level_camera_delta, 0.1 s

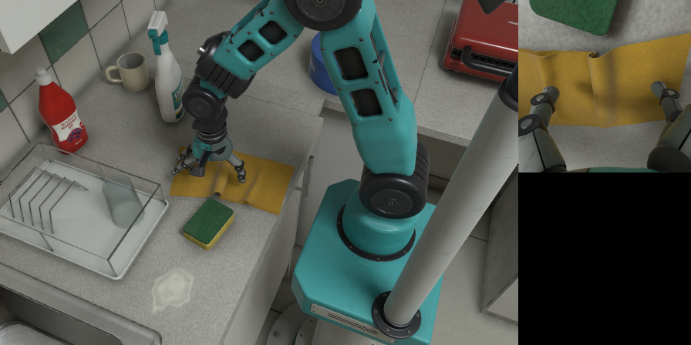R -88 782 620, 0 100 0, -98 0 19, 94, tips 0 -55 122, 19 86 108, 0 54 123, -19 86 108. Camera 833, 0 78 62, 100 0 0

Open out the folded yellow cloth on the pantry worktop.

R500500499500499500497t500502500i500500500m500498500r500500500
